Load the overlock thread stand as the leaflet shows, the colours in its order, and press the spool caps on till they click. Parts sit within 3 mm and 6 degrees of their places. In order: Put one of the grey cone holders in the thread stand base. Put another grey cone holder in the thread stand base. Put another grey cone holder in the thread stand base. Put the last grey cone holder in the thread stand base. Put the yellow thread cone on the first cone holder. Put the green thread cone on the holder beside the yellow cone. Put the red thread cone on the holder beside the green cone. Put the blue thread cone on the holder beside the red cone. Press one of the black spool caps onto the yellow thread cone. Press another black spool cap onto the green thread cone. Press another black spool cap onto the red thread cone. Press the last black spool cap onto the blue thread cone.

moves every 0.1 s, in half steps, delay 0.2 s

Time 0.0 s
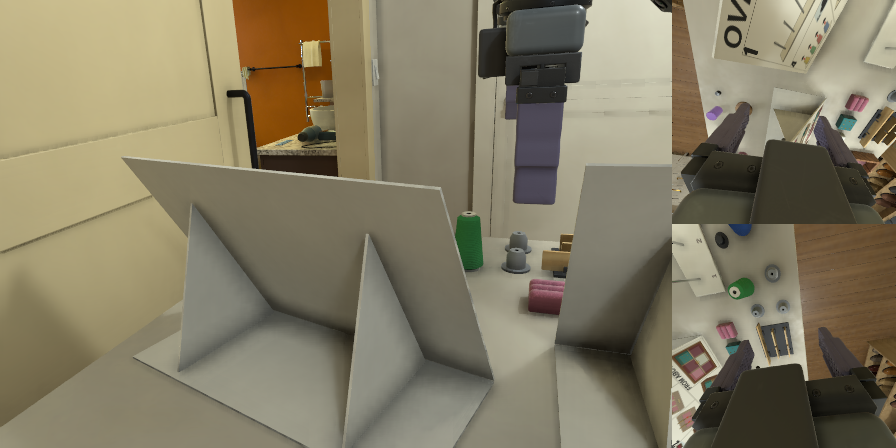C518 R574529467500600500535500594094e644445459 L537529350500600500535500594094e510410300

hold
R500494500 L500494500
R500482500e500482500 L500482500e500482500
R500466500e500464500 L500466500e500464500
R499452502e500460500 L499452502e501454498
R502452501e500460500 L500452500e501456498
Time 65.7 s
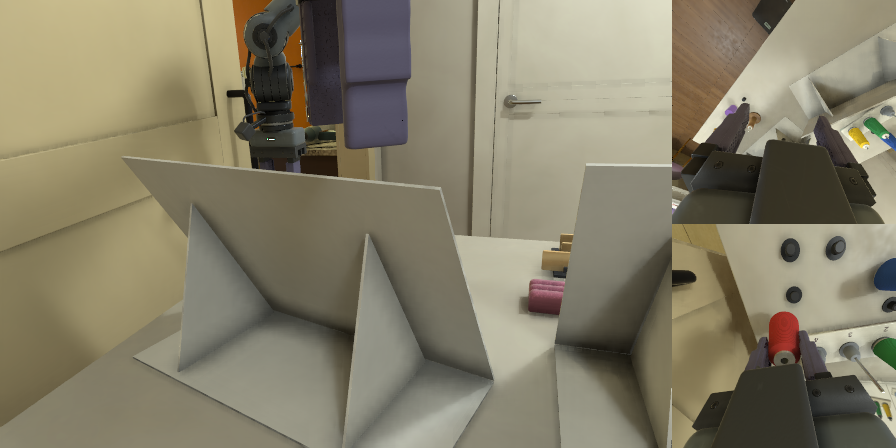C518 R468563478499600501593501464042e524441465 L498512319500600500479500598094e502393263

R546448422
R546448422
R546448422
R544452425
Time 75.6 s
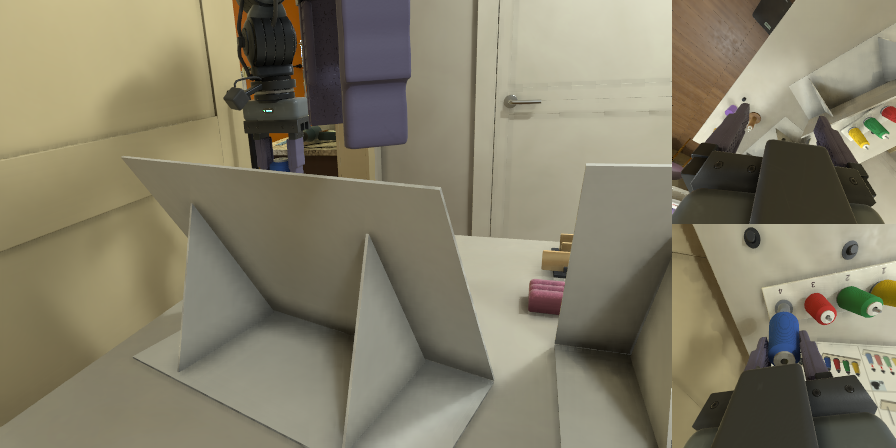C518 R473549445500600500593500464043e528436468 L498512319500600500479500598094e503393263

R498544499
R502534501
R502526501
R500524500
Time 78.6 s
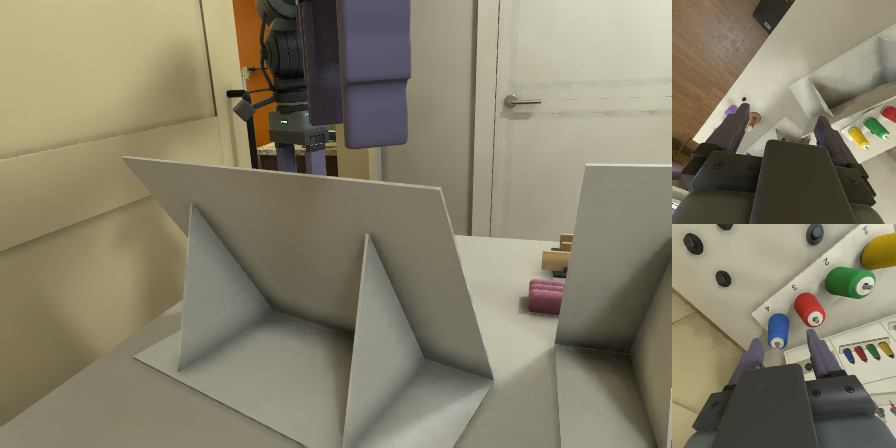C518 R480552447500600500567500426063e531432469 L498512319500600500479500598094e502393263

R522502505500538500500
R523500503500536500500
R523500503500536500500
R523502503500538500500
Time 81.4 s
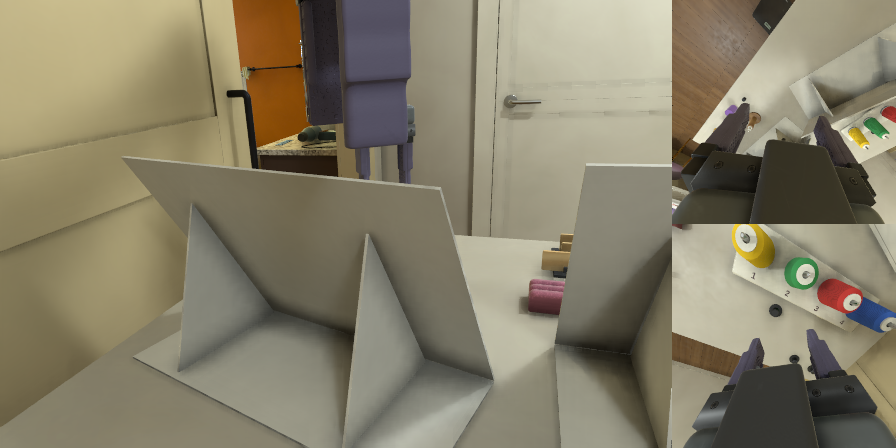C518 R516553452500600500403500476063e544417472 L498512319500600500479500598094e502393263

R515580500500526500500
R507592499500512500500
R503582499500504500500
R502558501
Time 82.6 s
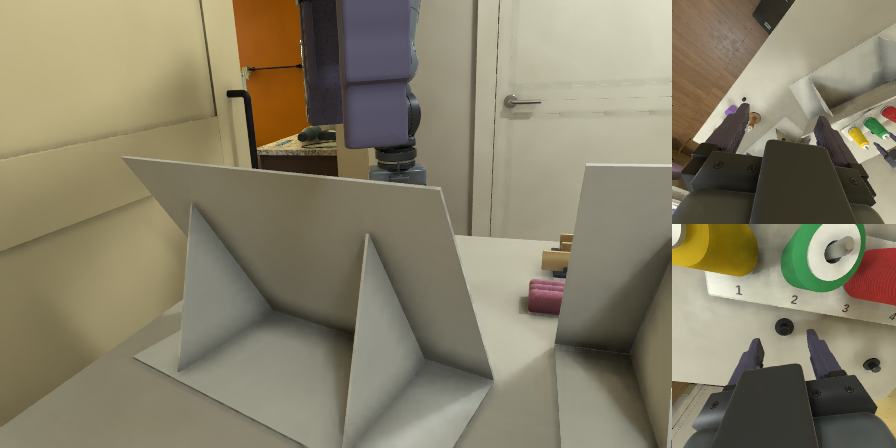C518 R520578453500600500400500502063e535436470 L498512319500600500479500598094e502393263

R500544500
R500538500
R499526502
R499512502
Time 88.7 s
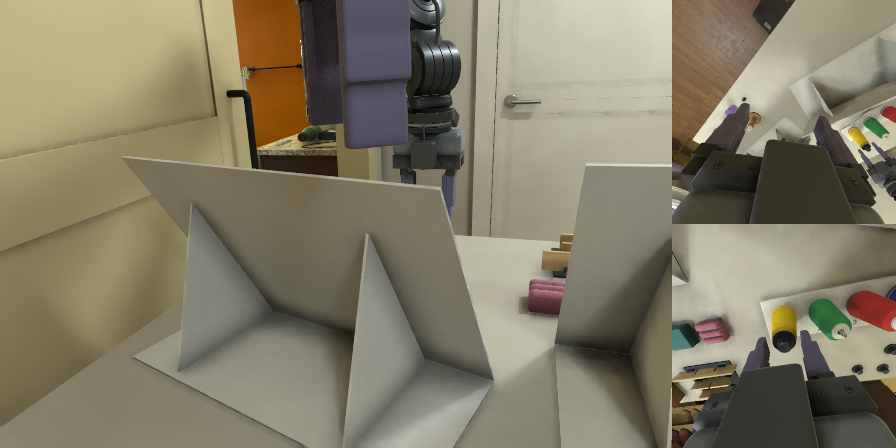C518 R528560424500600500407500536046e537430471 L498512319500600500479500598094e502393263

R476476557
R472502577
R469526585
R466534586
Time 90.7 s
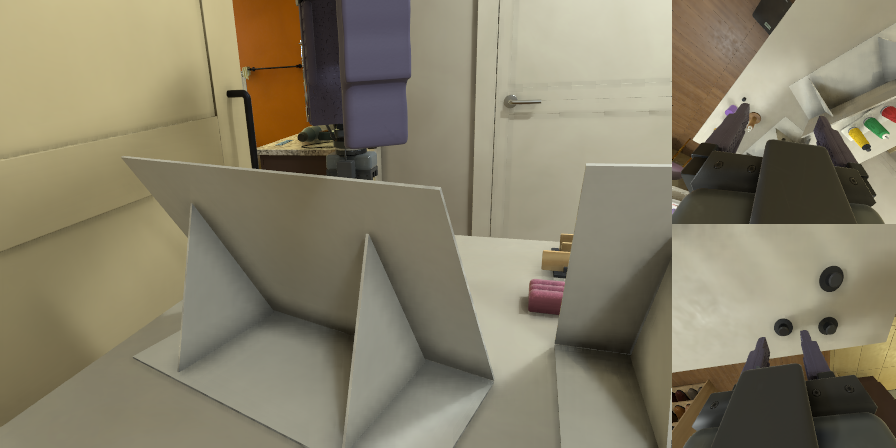C518 R502579492500600500407500536046e531442468 L498512319500600500479500598094e502393263

R500526500
R501538498e482534486
R502542501
R500536500502500501500
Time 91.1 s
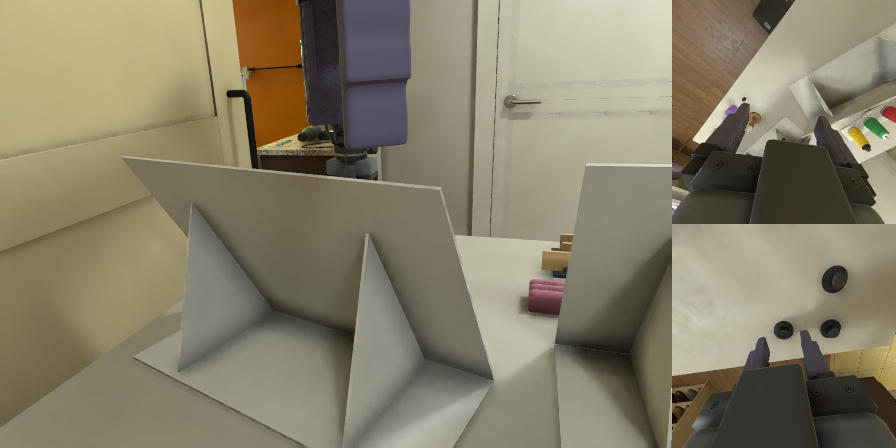C518 R503582492500600500407500536046e530445467 L498512319500600500479500598094e502393263

R504528500
R499514502
hold
hold
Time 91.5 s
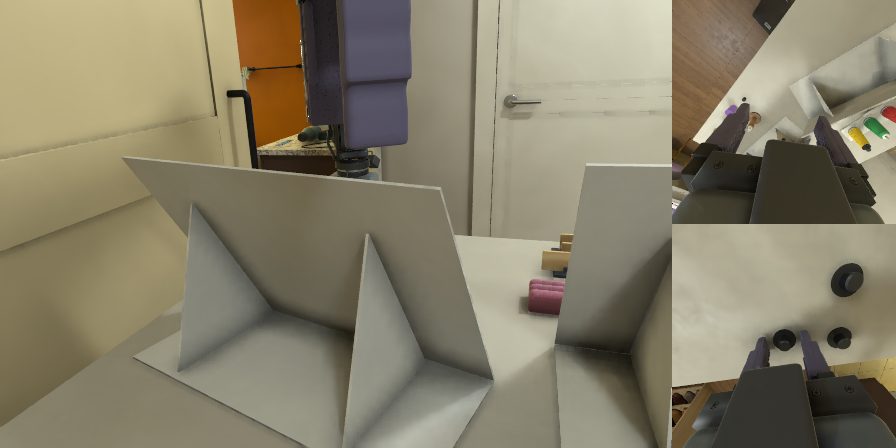C518 R503590492500600500407500536046e527452464 L498512319500600500479500598094e502393263

hold
R500500500500500500460
R500500500500500500460
R500500500500500500460
hold
R500500500500500500460
hold
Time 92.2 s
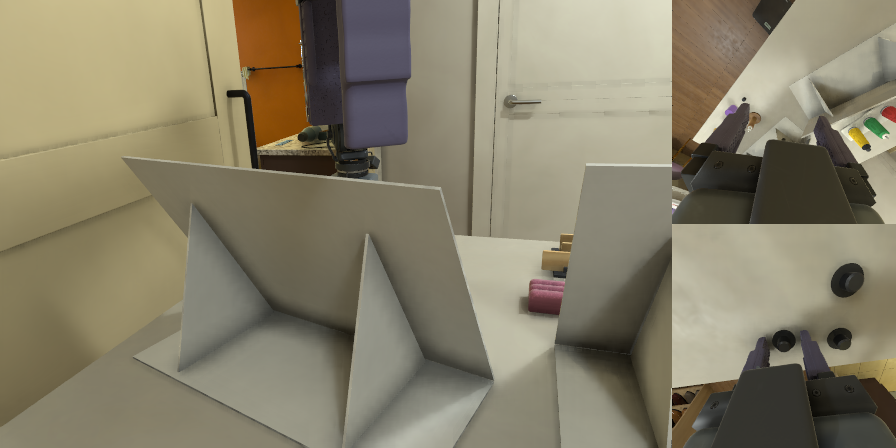C518 R503590492500600500407500536046e527453463 L498512319500600500479500598094e502393263

hold
hold
R500498500
R502484496
R501466487
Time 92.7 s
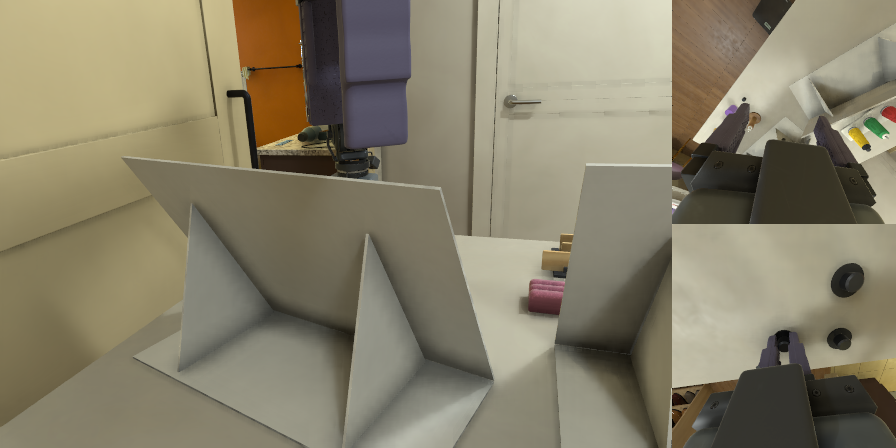C518 R503590492500600500407500536017e527453463 L498512319500600500479500598094e502393263

R503452467
R505444441
R509444421
R511446411
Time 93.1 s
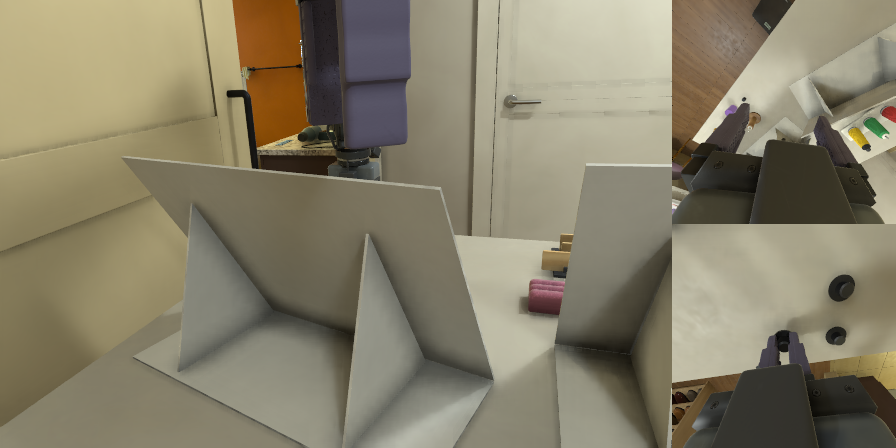C518 R503581487500600501407499536017e530445467 L498512319500600500479500598094e502393263

R511448407
R512448405
R511450407
R511450407
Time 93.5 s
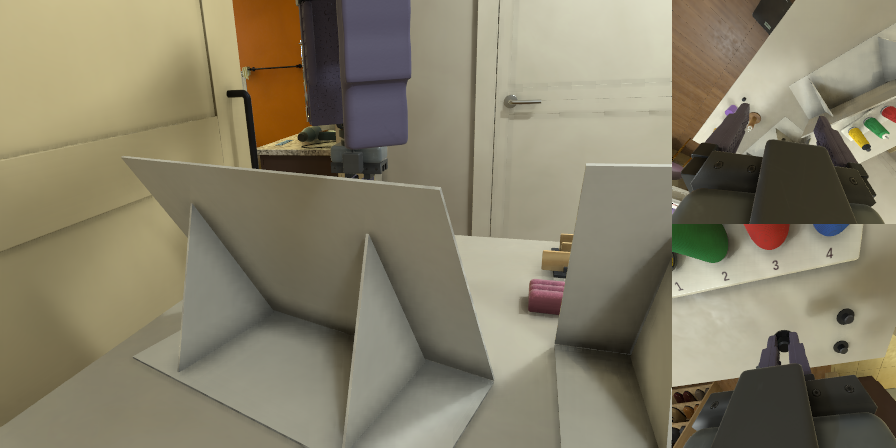C518 R505569468499600501407499536017e535432470 L498512319500600500479500598094e502393263

R511450407
R511450407
R511456411
R510464420
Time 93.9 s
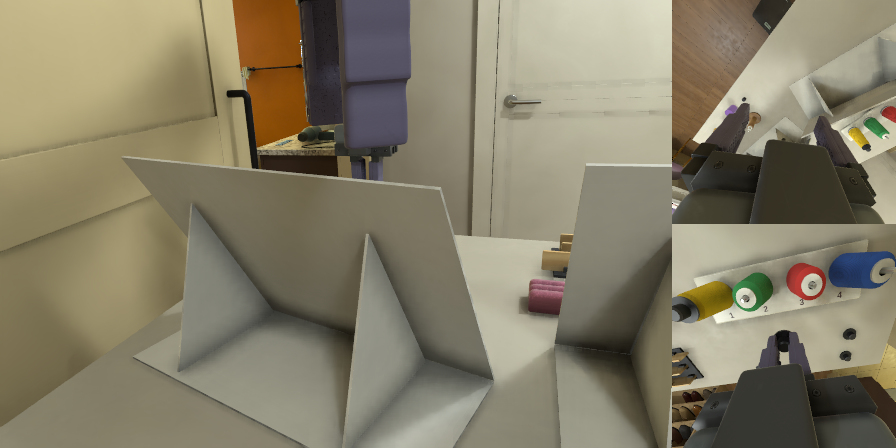C518 R508559449500600501407499536017e539425471 L498512319500600500479500598094e502393263

R507488442
R504512465
R502514484
hold
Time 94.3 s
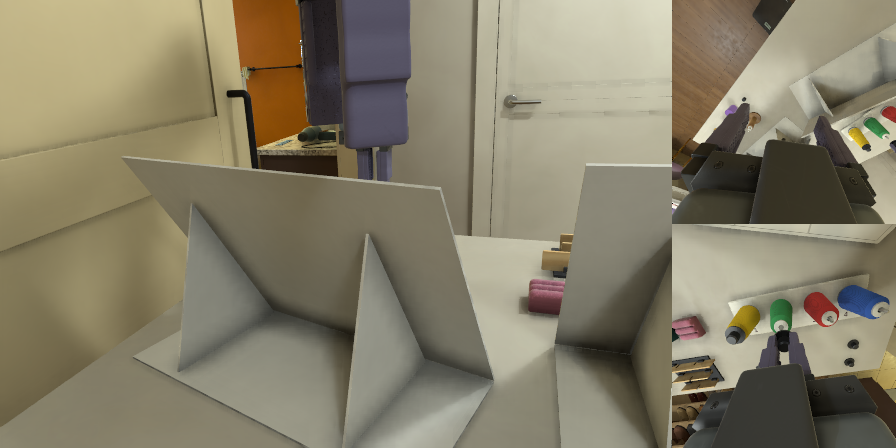C518 R510553432500600500407500536017e539424471 L498512319500600500479500598094e502393263

R499500502
hold
hold
R499506502
R501512503
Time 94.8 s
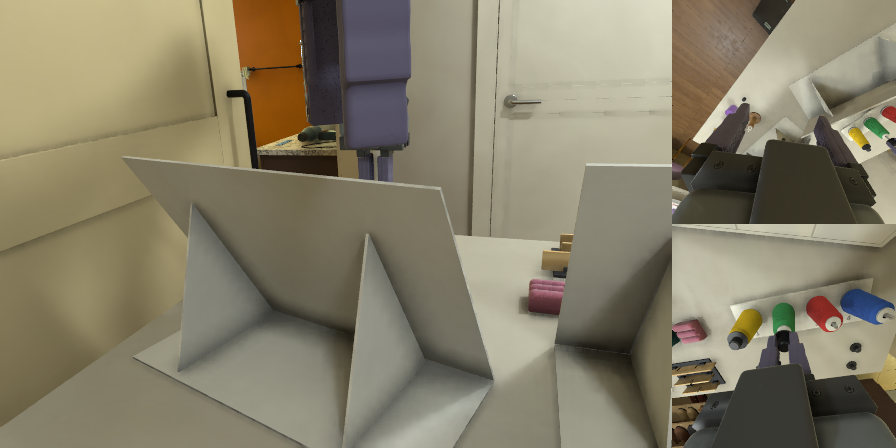C518 R510554431500600500407500536017e537426471 L498512319500600500479500598094e502393263

R502514501
R500516500
R500516500
R500516500
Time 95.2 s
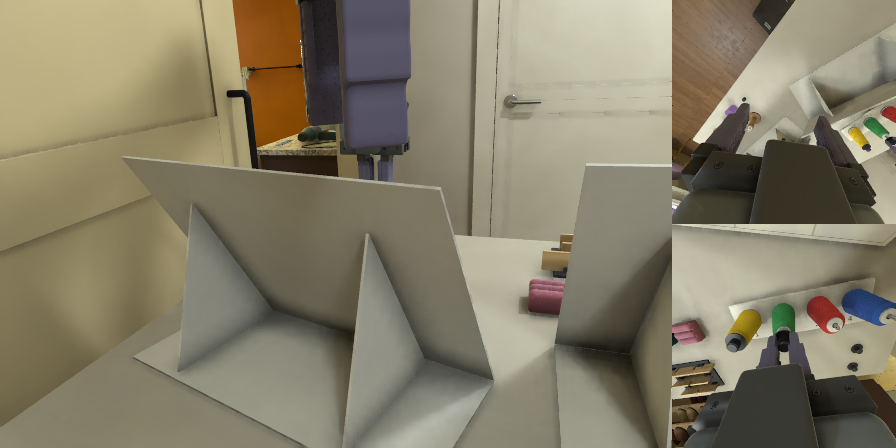C518 R510556431500600500407500536017e537428471 L498512319500600500479500598094e502393263

R500516500
R500516500
R500516500
R500516500
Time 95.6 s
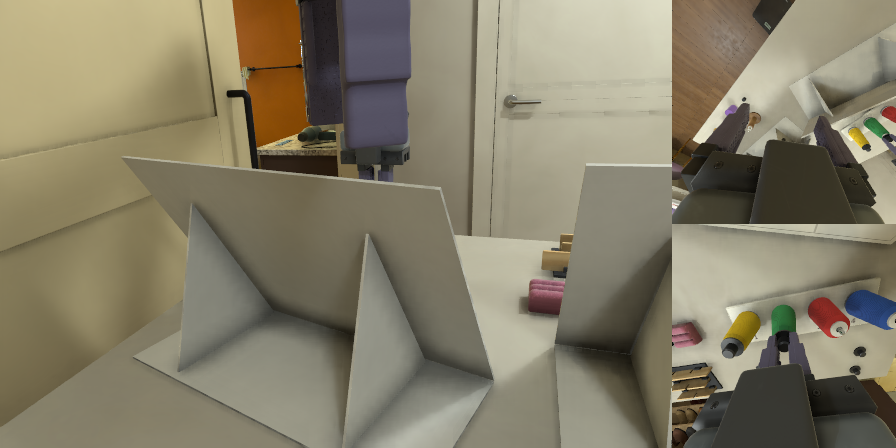C518 R510560431500600500407500536017e535430470 L498512319500600500479500598094e502393263

R499516502
hold
hold
R499506502
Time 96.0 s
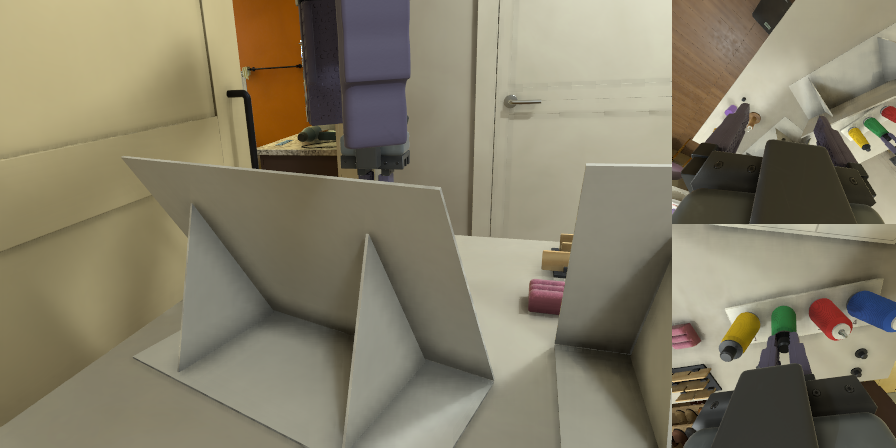C518 R510561431500600500407500536018e535431470 L498512320500600500479500598094e502393263

R500500500
R499498502
hold
hold
R499498502500500500529
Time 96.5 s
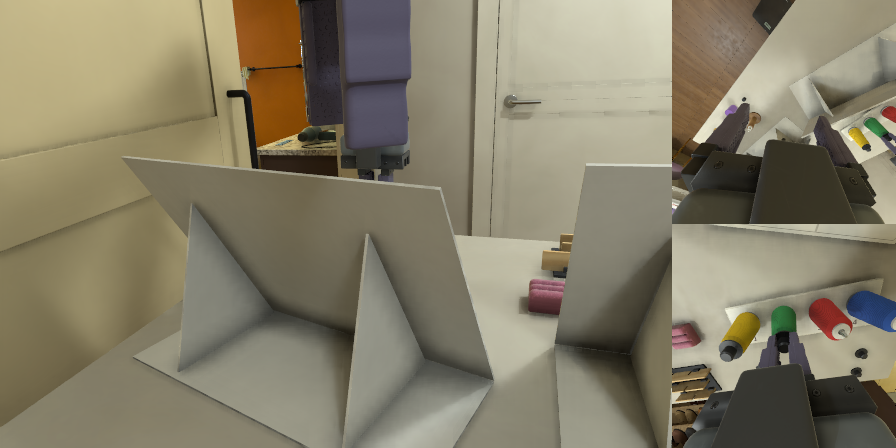C518 R510561431500600500407500536017e535431470 L498512319500600500479500598094e502393263

hold
hold
hold
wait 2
R501498498
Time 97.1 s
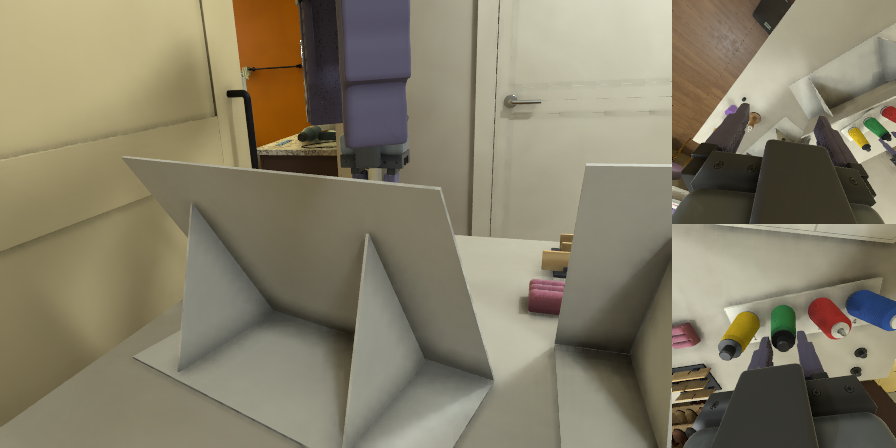C518 R510560431500600500407500536044e535431470 L498511319500600500479500598094e502393263

R500486500
R497472507
R488468534
R479476561
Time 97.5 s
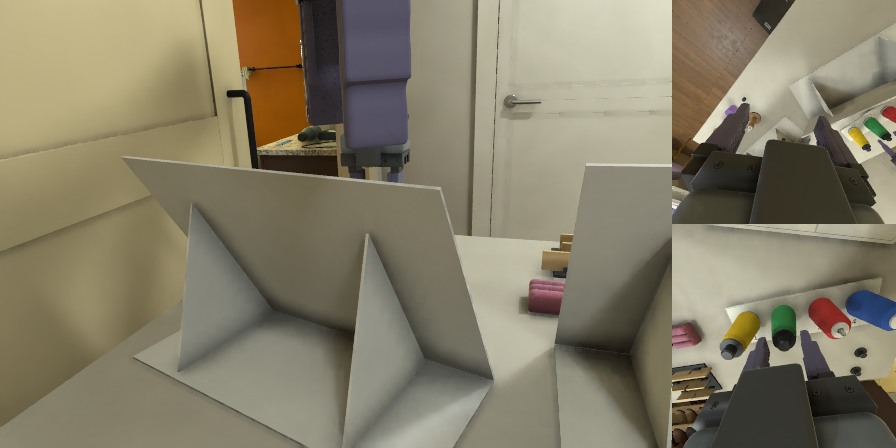C518 R510559431500600500407500536046e535430470 L498512319500600500479500598094e502393263

R473502580
R470526587
R469536589
R468536591
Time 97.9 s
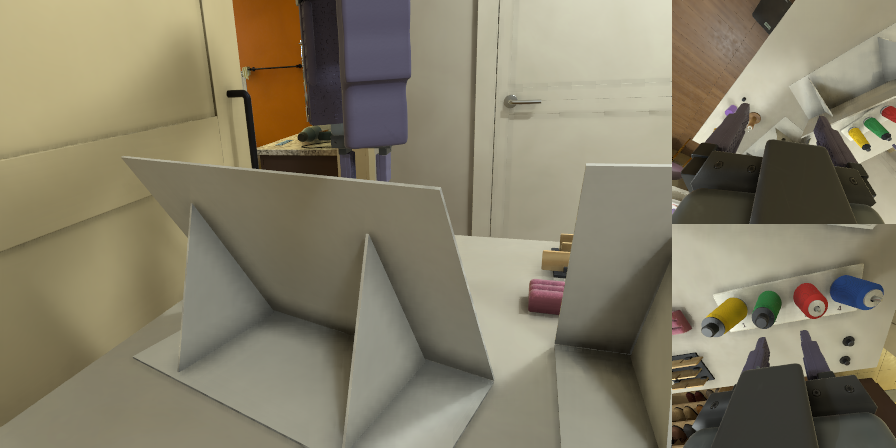C518 R506555443500600500407500536046e539424471 L498512319500600500479500598094e502393263

R468534591
R468534591
R468536591
R468536593
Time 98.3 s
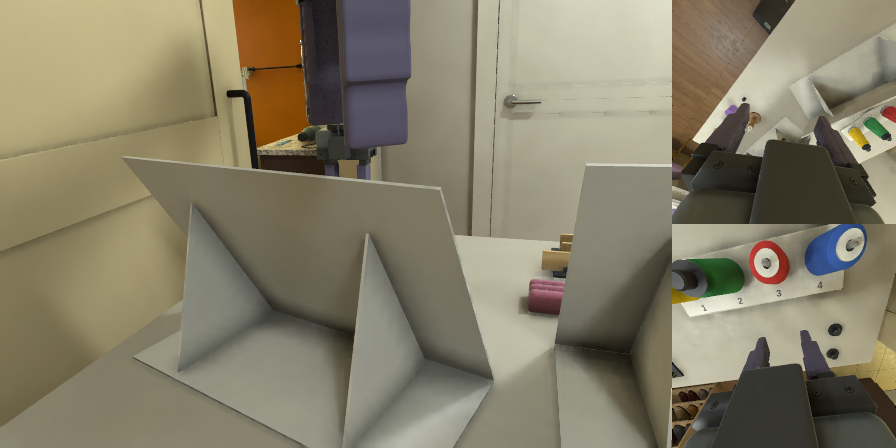C518 R500562460500600500407500536046e536429471 L498512319500600500479500598094e502393263

R468536591
R468534591e465554481
R471534585e459558474
R471528579
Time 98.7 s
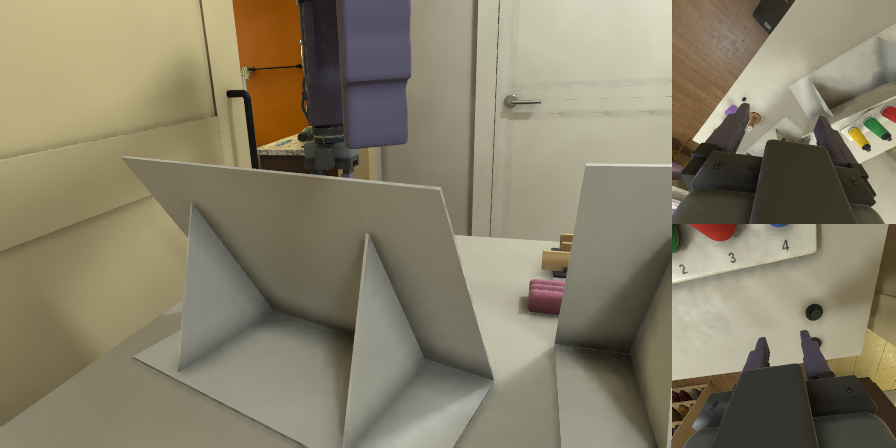C518 R492571483500600499407500536046e531439468 L498512319500600500479500598094e502393263

R482522560
R488516538
R494508519
hold
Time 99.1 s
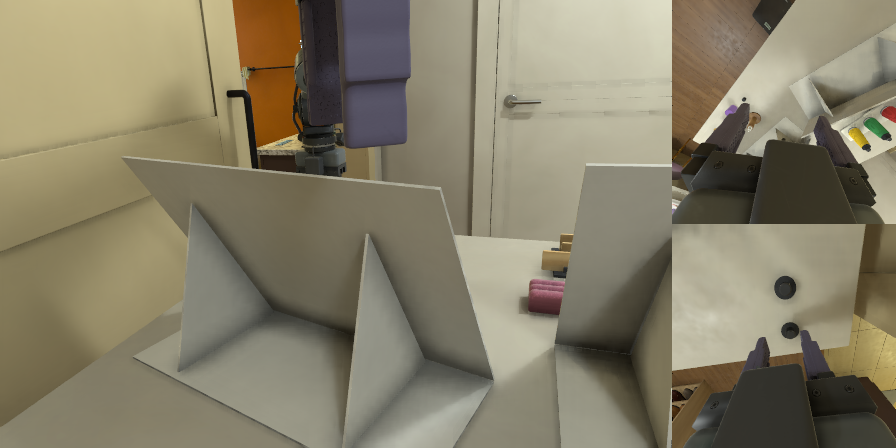C518 R486577499500600499407500536046e523451462 L498511319500600500479500598094e502393263

R501500503
hold
R500502500
R500512500
